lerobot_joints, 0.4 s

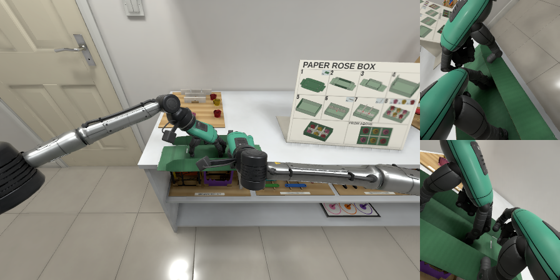R joints 90 44 -94 123 11 -79 91, 559 -69 813, 40 0 -91, 91 0 40, 33, tips 15 15 108, 15 80 110, 6 44 74, -10 40 66, -22 39 59. L joints 88 32 -77 84 98 -63 -46, 565 16 797, 6 1 -100, -1 100 1, 85, tips 15 3 124, 23 -96 126, 5 -97 125, -10 -40 66, -22 -39 59. Torso joints 149. Base. Head 0 27. Camera 200 1 1192, 74 0 -67, 0 -100 0
{"right_j1.pos": 89.6, "right_j2.pos": 43.5, "right_j3.pos": -94.2, "right_j4.pos": 122.9, "right_j5.pos": 11.4, "right_j6.pos": -78.7, "right_j7.pos": 90.8, "right_grip.pos": 34, "right_thumb_x.pos": 15.5, "right_thumb_y.pos": 14.5, "right_thumb_z.pos": 108.2, "right_index_x.pos": 15.3, "right_index_y.pos": 80.2, "right_index_z.pos": 110.2, "right_middle_x.pos": 6.2, "right_middle_y.pos": 44.0, "right_middle_z.pos": 74.4, "right_ring_x.pos": -9.8, "right_ring_y.pos": 40.1, "right_ring_z.pos": 65.7, "right_little_x.pos": -21.5, "right_little_y.pos": 39.0, "right_little_z.pos": 59.4, "left_j1.pos": 88.2, "left_j2.pos": 32.0, "left_j3.pos": -77.3, "left_j4.pos": 84.0, "left_j5.pos": 98.1, "left_j6.pos": -62.7, "left_j7.pos": -45.5, "left_grip.pos": 88, "left_thumb_x.pos": 15.4, "left_thumb_y.pos": 2.8, "left_thumb_z.pos": 123.8, "left_index_x.pos": 23.3, "left_index_y.pos": -96.3, "left_index_z.pos": 125.7, "left_middle_x.pos": 5.0, "left_middle_y.pos": -97.5, "left_middle_z.pos": 125.3, "left_ring_x.pos": -9.7, "left_ring_y.pos": -40.4, "left_ring_z.pos": 66.1, "left_little_x.pos": -21.5, "left_little_y.pos": -39.0, "left_little_z.pos": 59.4, "t1.pos": 148.6, "forward.pos": 0.0, "left.pos": 0.0, "turn_left.pos": 0.0, "pan.pos": 0.3, "tilt.pos": 27.5}

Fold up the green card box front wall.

{"right_j1.pos": 89.9, "right_j2.pos": 43.1, "right_j3.pos": -95.3, "right_j4.pos": 121.2, "right_j5.pos": 11.1, "right_j6.pos": -77.3, "right_j7.pos": 91.4, "right_grip.pos": 34, "right_thumb_x.pos": 16.1, "right_thumb_y.pos": 15.4, "right_thumb_z.pos": 108.2, "right_index_x.pos": 15.3, "right_index_y.pos": 79.4, "right_index_z.pos": 110.8, "right_middle_x.pos": 6.2, "right_middle_y.pos": 44.1, "right_middle_z.pos": 74.4, "right_ring_x.pos": -9.8, "right_ring_y.pos": 40.1, "right_ring_z.pos": 65.8, "right_little_x.pos": -21.4, "right_little_y.pos": 39.0, "right_little_z.pos": 59.4, "left_j1.pos": 88.2, "left_j2.pos": 31.1, "left_j3.pos": -78.3, "left_j4.pos": 82.9, "left_j5.pos": 97.3, "left_j6.pos": -63.3, "left_j7.pos": -45.4, "left_grip.pos": 88, "left_thumb_x.pos": 15.4, "left_thumb_y.pos": 2.7, "left_thumb_z.pos": 123.9, "left_index_x.pos": 24.4, "left_index_y.pos": -94.4, "left_index_z.pos": 125.6, "left_middle_x.pos": 6.9, "left_middle_y.pos": -98.7, "left_middle_z.pos": 126.3, "left_ring_x.pos": -9.8, "left_ring_y.pos": -40.6, "left_ring_z.pos": 65.7, "left_little_x.pos": -21.2, "left_little_y.pos": -38.7, "left_little_z.pos": 60.1, "t1.pos": 148.4, "forward.pos": 0.1, "left.pos": -0.1, "turn_left.pos": 0.0, "pan.pos": 0.2, "tilt.pos": 27.3}
